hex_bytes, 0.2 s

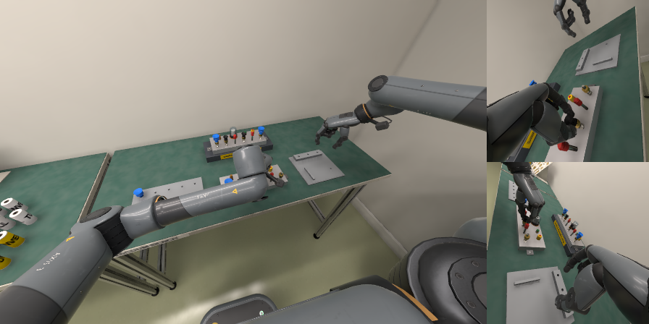R 327 396 504, -4 100 2, -88 -4 48, 29, tips 17 15 123, 26 77 125, 6 44 75, -13 40 67. L 66 467 394, -4 99 12, -44 9 -89, 6, tips 15 -29 124, 25 -60 125, 6 -45 64, -14 -42 56. Base. Head -14 45. Camera 536, 0 71 71, 100 0 0

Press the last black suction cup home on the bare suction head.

800800800800800800B2C8008008008008008008008008008008008007AF81071F800800800C1B80C88880B80F7617FD80081984E800800833800800800800800
